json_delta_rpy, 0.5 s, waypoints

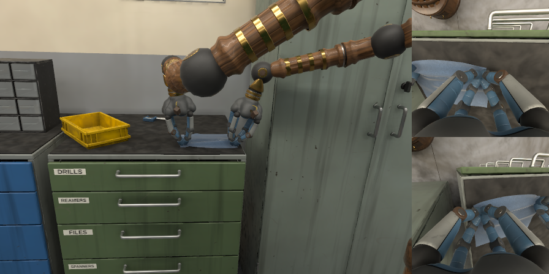R 554 453 972, 1 31 -95, 71 67 22, 2, tips 0 -10 179, 12 -1 180, -1 12 182, -12 4 180. L 554 656 975, 0 -14 -99, -71 70 -10, 2, tips 0 11 180, 8 0 179, -1 -10 180, -13 -3 180. Camera -517 647 1344, 95 -7 -31, -6 -100 3

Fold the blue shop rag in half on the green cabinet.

{"right": {"position": {"x": -3.1, "y": 2.3, "z": -1.3}, "rotation": {"roll": -0.1, "pitch": 0.2, "yaw": 0.0}, "grip": 0.36, "thumb": {"thumb_x": 0.0, "thumb_y": -38.7, "thumb_z": -1.3}, "index": {"index_x": 32.5, "index_y": 1.1, "index_z": -0.7}, "middle": {"middle_x": 1.0, "middle_y": 29.9, "middle_z": -3.1}, "ring": {"ring_x": -33.9, "ring_y": -4.1, "ring_z": -2.0}}, "left": {"position": {"x": -2.4, "y": -2.6, "z": -3.3}, "rotation": {"roll": 0.2, "pitch": -0.1, "yaw": 0.1}, "grip": 0.34, "thumb": {"thumb_x": 0.0, "thumb_y": 32.7, "thumb_z": -1.5}, "index": {"index_x": 41.0, "index_y": -0.1, "index_z": -0.9}, "middle": {"middle_x": 1.1, "middle_y": -32.2, "middle_z": -0.6}, "ring": {"ring_x": -29.6, "ring_y": 3.0, "ring_z": -1.4}}}
